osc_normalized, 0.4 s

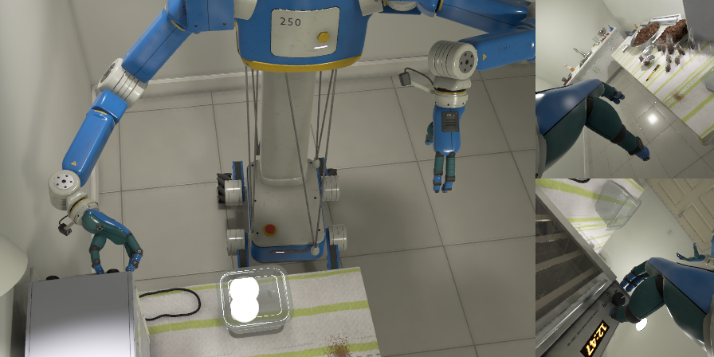R 624 -444 300, 100 7 0, -7 98 -18, 43, tips 15 18 124, 21 76 125, 4 76 125. L 517 229 487, 0 0 -100, -100 0 0, 96, tips 15 12 123, 21 -106 124, 4 -106 125. Base. Camera 1388 -198 1726, -57 6 -82, 7 100 2

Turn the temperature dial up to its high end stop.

[0.021, 0.002, -0.003, 0.000, 0.000, 0.000, 0.09, 0.000, 0.000, 0.000, 0.000, 0.000, 0.000, 0.000, 0.000, 0.000, 0.000, 0.000, 0.000, 0.000, 0.000, 0.000, -1.00, 0.000, 0.000, 0.000, 0.000, 0.000, 0.000, 0.000, 0.000, 0.000, 0.000, 0.000, 0.000]
